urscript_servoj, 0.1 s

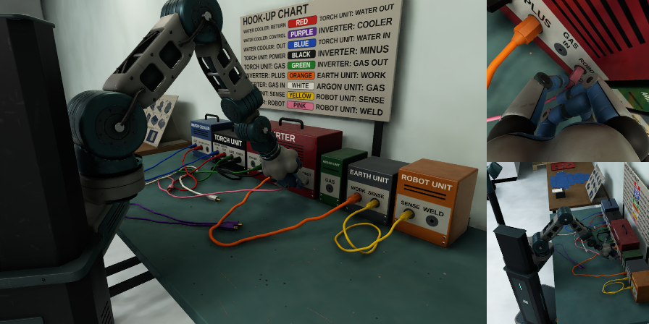R joints 128 -72 39 114 1 -15 91, 253 -569 55, 37 -56 -74, -84 -55 -1, 3, tips 0 -10 159, -12 0 130, 0 11 155, 23 0 97. Torso joints 596. Base. Camera -619 -305 391, 95 -11 -28, -12 -99 -2
servoj([2.2333, -1.2614, 0.6791, 1.9964, 0.0104, -0.2675, 1.5946])
rq_move(251)
set_thumb([0.000, -0.010, 0.159])
set_index([-0.012, 0.000, 0.130])
set_middle([0.000, 0.011, 0.155])
set_ring([0.023, 0.000, 0.097])
set_torso([0.596])
set_base([0.000, 0.000, 0.0000])

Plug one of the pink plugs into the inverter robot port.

servoj([2.2331, -1.2618, 0.6797, 1.9962, 0.0135, -0.2705, 1.5983])
rq_move(234)
set_thumb([0.000, -0.018, 0.158])
set_index([-0.013, 0.000, 0.129])
set_middle([0.000, 0.016, 0.155])
set_ring([0.024, 0.000, 0.099])
set_base([0.000, 0.000, 0.0003])
